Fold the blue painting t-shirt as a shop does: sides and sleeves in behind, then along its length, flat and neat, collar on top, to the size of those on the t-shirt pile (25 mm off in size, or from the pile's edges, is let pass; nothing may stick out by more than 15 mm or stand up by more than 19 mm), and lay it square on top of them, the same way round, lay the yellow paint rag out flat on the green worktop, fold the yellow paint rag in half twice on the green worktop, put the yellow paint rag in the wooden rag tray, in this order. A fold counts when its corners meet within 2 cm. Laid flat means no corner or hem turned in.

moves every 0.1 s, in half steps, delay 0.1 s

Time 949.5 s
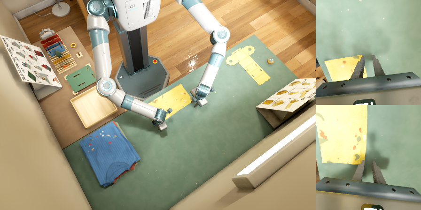C569 R505859346498600503550504413028e432761376 L570859388497600505552505415029e595761461

R499454499 L504454502500502500500
R490450510499512499500e486470491 L504448513499508499500
R481444518497524500500 L502444526497512500500
R474440522497532500500 L503440538496516498500
R471440524497536500500 L504440543496518498500
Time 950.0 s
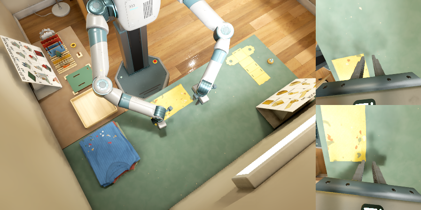C569 R503848347499600502540502408028e426754373 L571848391498600503547504412029e601754465

R472438526499536499500 L506440544497520497500
R472438526499536499500 L507442543497520497500
R469440526499536499500 L506442541497518500500
R472444523499534499500 L506446538497518500500
R480460516500524500500 L505460528
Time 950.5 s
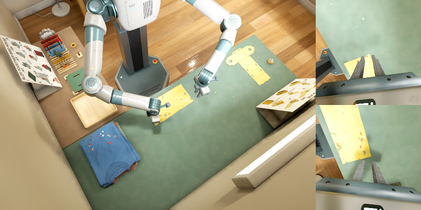C569 R497835352501600500514500401028e415748372 L572836399500600500534500406029e610746473

R490480510
hold
R499498501
hold
hold
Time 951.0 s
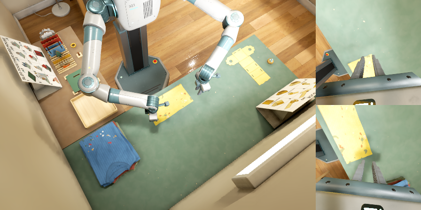C569 R496833353500600500509500400028e414747372 L573834401500600500531500405029e611745474

hold
hold
R500498503
R500498503 L499498501
hold
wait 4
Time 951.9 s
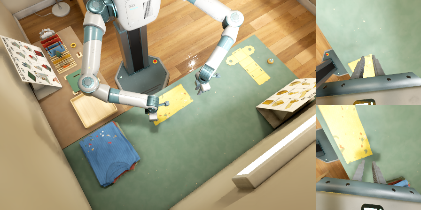C569 R495833353500600500509500400028e414747372 L572833401500600500531500405029e611745474

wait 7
R501504501500496500503
R504512502501492501494
R510528499504482502500
R514542498507472502486e540520501
R519552496510464502500 Le497498494
R521556497510462502500
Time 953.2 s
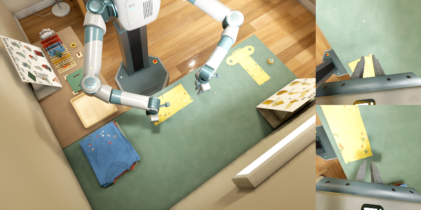C569 R497838353499600503520504402017e419750372 L572833401500600500531500405029e611745474

R520556498508464503500
R516556499508468503500
R513554502506472503500
R508550506506474503503
R505544506504478502500
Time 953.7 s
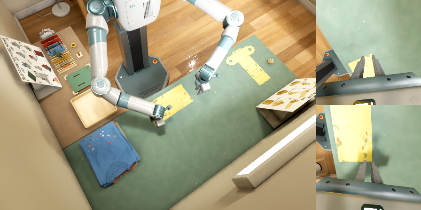C569 R501851352495599510544511411017e429758374 L572833401500600500531500405029e611744474

R503536506504482502497
R500526503501488501500
R499516501501492501500
R499508501
R499502501500498500500
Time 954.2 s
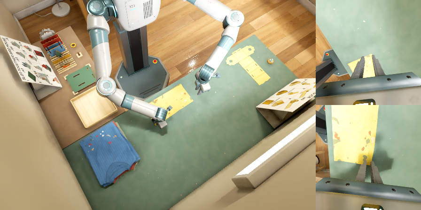C569 R502858353492599512553514417016e433761376 L572833401500600500531500405029e611744474

hold
hold
R497504500
R497508500
R497512500
R499512501
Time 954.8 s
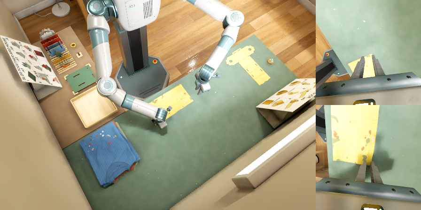C569 R502859352492599512554514417016e433762376 L572833401500600500531500405029e611744474

R499510501
R499508501
hold
R499504501
hold
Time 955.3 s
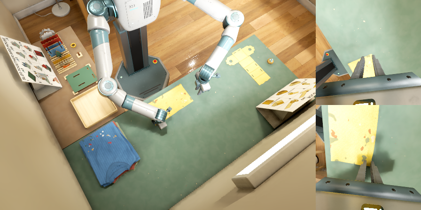C569 R502861352492599512554514417016e433763376 L572833401500600500531500405029e611744474

R500500503500500500503
R501498501500500500497
R501498501501500501500
R500498500504500502497
R501498499
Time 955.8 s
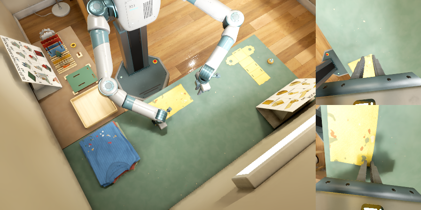C569 R502862352492599513554515417009e435764377 L572833401500600500531500405029e611744474

R501498499503500503500
R500498500503500503497
R500498500
R500498500501500501505
R500498500501500501500
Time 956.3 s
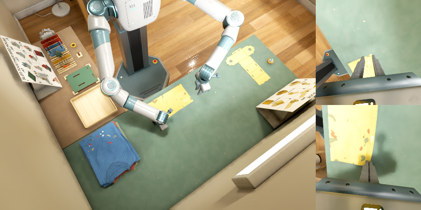C569 R502862351490598515553518417002e437764377 L572833401500600500531500405029e611744474

R500498500504500502495
R501496499504500502500
hold
R500496500501500501500
hold
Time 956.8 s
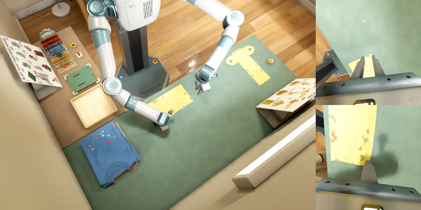C569 R503862351489598517553520418000e440765378 L572833401500600500531500405029e611744474

hold
hold
R500492503497500500500
R500486503494500497500
R499482501493500496500
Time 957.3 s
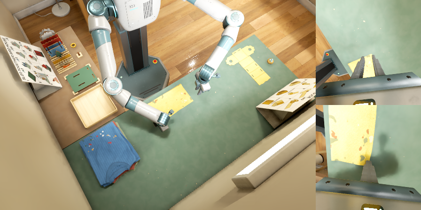C569 R503861351489598516553520418000e439764378 L572833401500600500531500405029e611744474

R496482501492500494514e482484492
R496486504492500494509
R497490506492500494506
R496496507490500493500
R494498508490500493505
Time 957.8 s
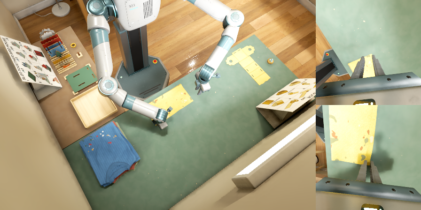C569 R503859351494599510554512417012e433761376 L572833401500600500531500405029e611744474

R494498508490500493500
R494498508490500493500
R496504507493500496500
R496510504
R499514501
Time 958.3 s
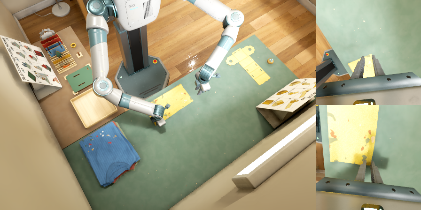C569 R502859352498600504554504416017e427761375 L572833401500600500531500405029e611744474

R499516501
R499512501
R500508503
R500506503
hold
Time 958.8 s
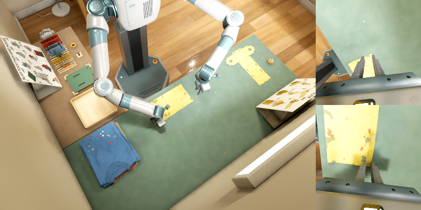C569 R502862352498600504554505416017e428763376 L572833401500600500531500405029e611744474

R500502503
R500500503500500500497
R500502503500500500496
hold
hold
R500502500500500500497
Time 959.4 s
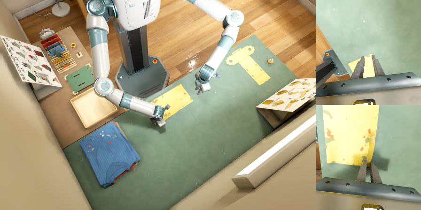C569 R502863352498600504554504416014e428763376 L572833401500600500531500405029e611744474

R500500500500500500508
R500500500500500500497
R499500499
R499500499
R500500497500500500504
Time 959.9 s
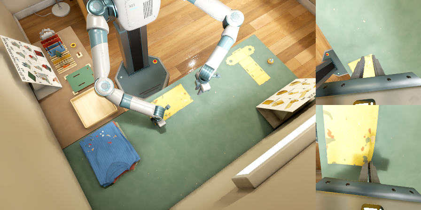C569 R502863352498600504554505416005e429763376 L572833401500600500531500405029e611744474

hold
R501500499500500500497
hold
R499500499
R499500499500500500506
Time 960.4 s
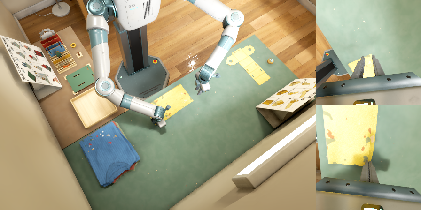C569 R502863351497600504554505416001e429763376 L572833401500600500531500405029e611744474

hold
R499500501500500500497
hold
hold
R499500501500500500507
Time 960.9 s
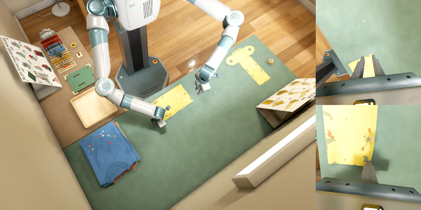C569 R503863351498600504554505416000e430763376 L572833401500600500531500405029e611744474

hold
hold
R499500501500500500497
hold
R499500501500500500507
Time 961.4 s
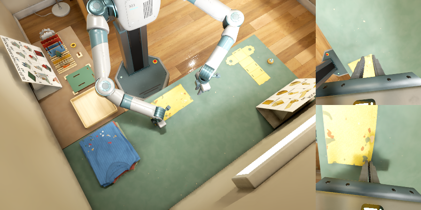C569 R503863351498600505554505416000e430763376 L572833401500600500531500405029e611744474

hold
hold
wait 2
R499496501
R499494501
R499490501499500501497
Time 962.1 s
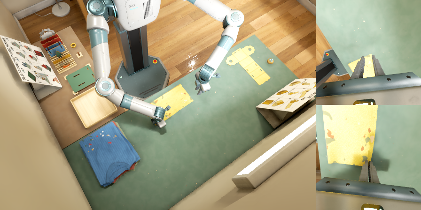C569 R503862351497600505554505416004e430763376 L572833401500600500531500405029e611744474

R499486501
R499482501500500500507
R497480503500502500512
R494470505499512499500
R490462507499522499507
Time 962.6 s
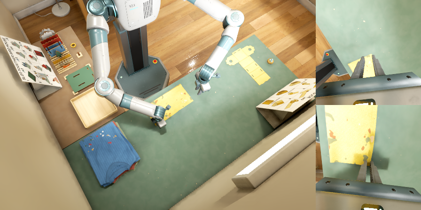C569 R502859351497600504553505415012e428761375 L572833401500600500531500405029e611744474

R487456507499530499500e479474489
R486456508499534499508
R484456509500534500500
R487454512500534500504
R485460514500536500500
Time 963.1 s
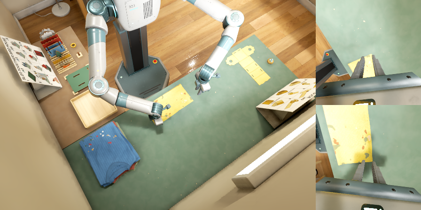C569 R499850353499600504531504405031e422756373 L572833401500600500531500405029e611744474

R485466516497540500500
R484472518497542500500
R484478518497544500505
R482482519499544501500
R482484519499544501500
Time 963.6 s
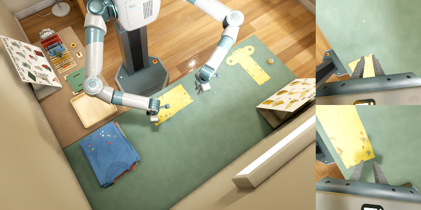C569 R496844356500600502500502400036e416753373 L572833401500600500531500405029e611744474

R484484518499542501500
R488484517499538499503e489492500
R490486515499534499500
R490486515500530500500
R491490514500524500500
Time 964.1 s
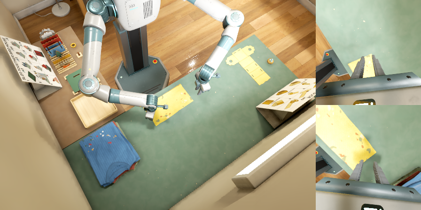C569 R493841359500600500472500404039e412752373 L572833401500600500531500405029e611744474

R494490511500518500500
R494494508499514501500
hold
R497496506500504500500
hold
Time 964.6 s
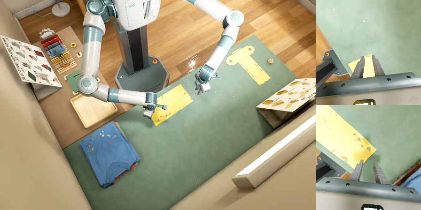C569 R493840361500600500463500407039e411752373 L572833401500600500531500405029e611744474

hold
hold
R496498501 L499498501500502500500
R491496503 L497500503500506500504
R481490506499502499500 L494502503500512500500
R474486510500504497500 L493504504499516499500
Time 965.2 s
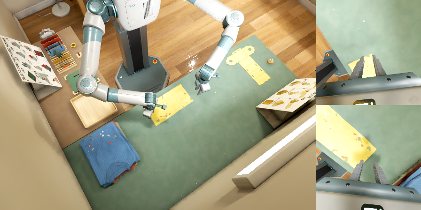C569 R491840361500600500462500407039e409751373 L572834401500600500528500404033e611744474

R461480514 L488506505499522499500
R453474517500504494500 L486510508499528499500
R443468518500504494500 L483514508499536501500
R437466520502506493500 L481516509499540501504
R433464522502506493500 L480516511499542501500
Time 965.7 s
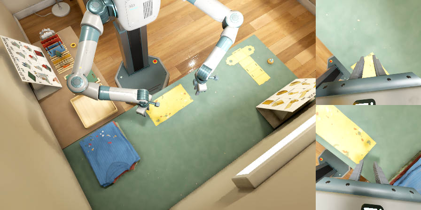C569 R481835364504600500459502409039e396749374 L569836402500600499506499400037e610745474

R431462523502506493500 L480516511499542499500
R431464523502506493500 L478518512499542499503
R433466525502506493500 L477520511497544500505
R437470526502506493500 L477522511499544501500
R441470528500506494500e430480527 L478524509499544501500
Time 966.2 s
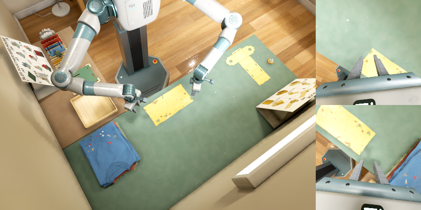C569 R467827369510599500455505411039e377745380 L565841404500600498474498403042e609747473

R447476531499506493500 L477528511499546501500
R449480531499506493500 L476532512499546501504
R451484529500506492500 L476534512499548501500
R451484529499506490500 L477534511500546500500
R452486528497504491500 L480534511500546500500
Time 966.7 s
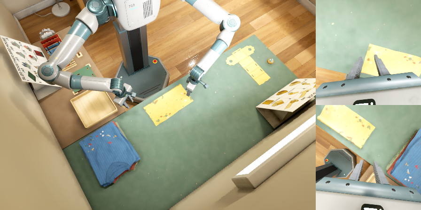C569 R454823375517599498451507413039e361742387 L559849406498600498440498420046e608751472

R455486528499504493500 L480534511499544501504
R461488526499504493500 L481530509499538501500
R468490522 L484526509499534501500
R475492520499504496500 L487520507497526500500
R481492515 L490516507497522500500
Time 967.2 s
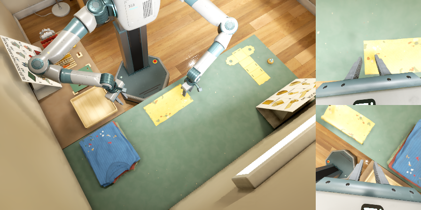C569 R447821379521598497450508414039e350740395 L556854407497600498422497437050e606754471

R487494512500502497500 L494510505500516500500
R491494508 L496506504500510500500
hold
hold
hold
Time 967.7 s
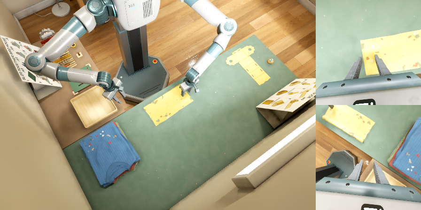C569 R445821380522597497449509414039e348740398 L554856407497600498418497443050e605755470

hold
hold
R503498503
L503498503
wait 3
L500506503
L500516503
L500526503
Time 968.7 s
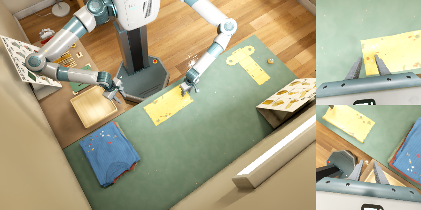C569 R445821380522597497449509414039e348740397 L555857407497600498418497443050e605756470

L501528501
L501522501
L500518503
L501514501
L501512501
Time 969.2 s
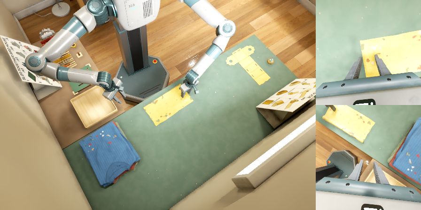C569 R445821380522597497449509414039e348740397 L555862407497600498418497443050e604759470

L501508501
L500506503500500500496
L499504501
L493504498499500501494
L492504497
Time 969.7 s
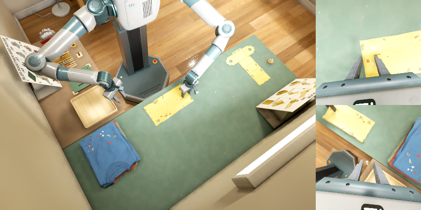C569 R445821381522597497449509414039e348740397 L555863407498600498418497443040e603759470

L493504498499502501495
L492504497
L493504498500500503494
L493502498
L496502498499500501495
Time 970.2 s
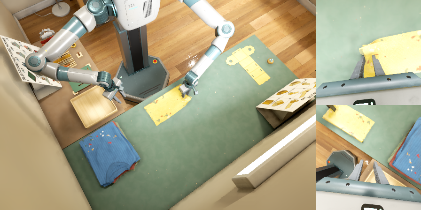C569 R445821381522597497449509414039e348740397 L554863406497600498418496443030e603760469

L493502498
L494502500499500501495
L494502500499500501500
L494502500499500501495
L494502500
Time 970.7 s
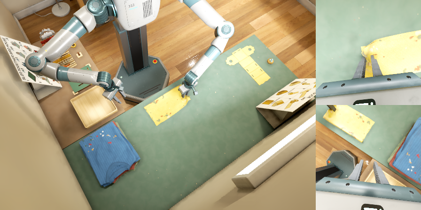C569 R445821380522597497449509414039e348740397 L553863405496600497418495443015e603760469

L494502500499500501495
hold
L494502500499500501497
L494502500
L493504498
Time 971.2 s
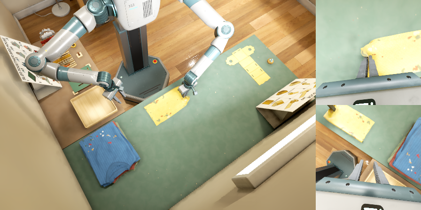C569 R445821381522597497449509414039e348740397 L552863405496600496418494444006e602760469

L493504498
hold
L496504501
hold
L497504503
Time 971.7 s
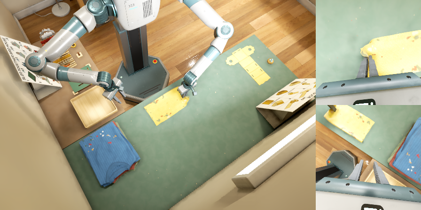C569 R445821381522597497449509414039e348740397 L551863404496600496418494444006e602760468

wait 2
L497502503
L497498503500500503500
L496490501
L494482500
L492470497497500503495
L486460494497500503500
L481450488e498472486
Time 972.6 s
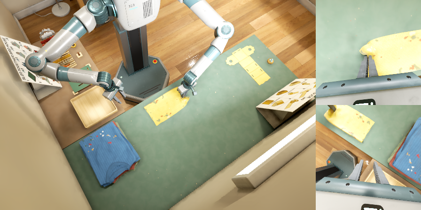C569 R445821380522597497449509414039e348740397 L549860404494600496418493444002e602758468

L474446484
L467446479
L461446476501500499500
L456450473503500497500
L453452470504500496500
